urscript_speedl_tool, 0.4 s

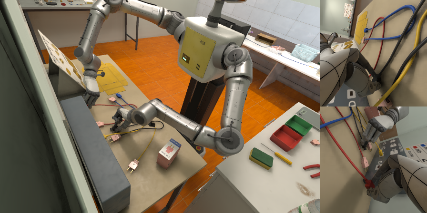R -295 622 627, -38 83 -41, 62 -9 -78, 6, tips 16 35 134, 17 66 135, 7 48 68, -11 46 60. L -129 669 543, -53 82 -20, 35 0 -94, 6, tips 16 -34 133, 17 -65 135, 7 -48 73, -11 -44 64. Base. Camera 686, 10 67 73, 99 -14 0

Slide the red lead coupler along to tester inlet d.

speedl(in_tool([0.000, 0.000, 0.000, 0.00, 0.00, 0.00]), a=5) # right
rq_move(255) # right
set_thumb([0.000, 0.000, 0.000]) # right
set_index([0.000, 0.000, 0.000]) # right
set_middle([0.000, 0.000, 0.000]) # right
set_ring([0.000, 0.000, 0.000]) # right
speedl(in_tool([-0.009, -0.009, -0.095, -0.01, 0.00, -0.01]), a=5) # left
rq_move(255) # left
set_thumb([0.000, 0.000, 0.000]) # left
set_index([0.000, 0.000, 0.000]) # left
set_middle([0.000, -0.002, -0.011]) # left
set_ring([0.000, -0.003, -0.006]) # left
set_base([0.000, 0.000, 0.000])
